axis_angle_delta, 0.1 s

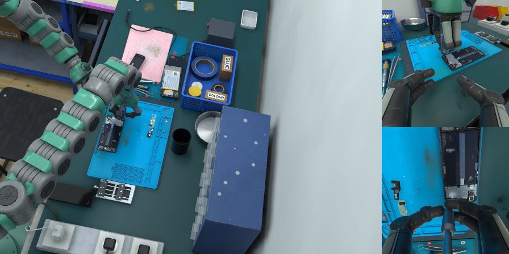R 684 185 40, -1 0 -100, -89 46 1, 0, tips 0 -10 129, 12 6 131, -12 8 131. L 611 279 51, 47 -72 -52, -84 -54 0, 40, tips 0 29 145, 12 -28 146, -12 -28 147. Camera 455 -762 1531, 26 48 -84, 95 -29 13

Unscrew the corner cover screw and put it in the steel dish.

right position: 0.1 0.1 -0.3; rotation: 0.00 0.00 1.00 19.0; thumb: 0.0 0.2 -0.1; index: 0.0 -0.2 -0.2; middle: 0.0 -0.4 -0.2
left gripper: 4.0; thumb: 0.0 0.0 0.0; index: 0.0 0.0 0.0; middle: 0.0 0.0 0.0
